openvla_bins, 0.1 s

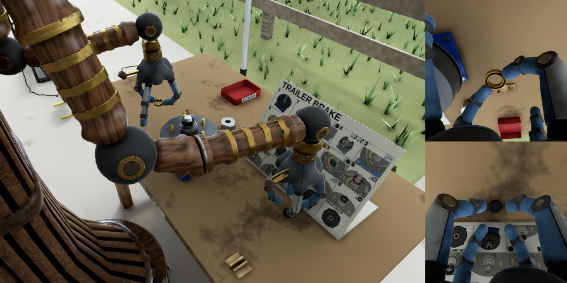R 224 170 916, -1 75 66, 16 -65 74, 53, tips 0 -36 178, 36 0 179, 0 37 178, -37 0 179. L -194 -140 1161, 0 75 66, -96 -19 22, 33, tips 0 27 162, 126 0 172, 0 -26 162, -126 0 172. Base. Camera 797, 0 -75 -66

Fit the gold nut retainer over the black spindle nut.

128 128 128 128 128 128 70 128 128 128 128 128 128 128 128 128 128 128 128 132 124 118 128 128 128 23 128 128 128 128 128 128 128 128 128 129 128 129 128 128 128
